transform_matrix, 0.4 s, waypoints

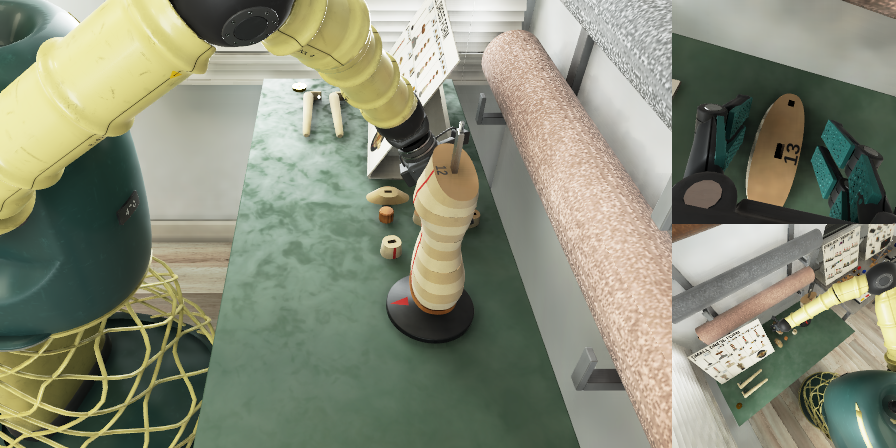R 722 226 32, 52 10 -85, 19 -98 0, 74. Base. Camera 678 -607 698, -16 73 -66, 98 22 1
matrix: 0.832 0.193 0.520 0.722 0.165 -0.981 0.100 0.226 0.529 0.003 -0.848 0.032; gripper: 0.074
base: 0.000 0.000 0.000

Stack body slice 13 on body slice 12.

matrix: 0.833 0.192 0.520 0.722 0.164 -0.981 0.100 0.226 0.529 0.002 -0.849 0.030; gripper: 0.039
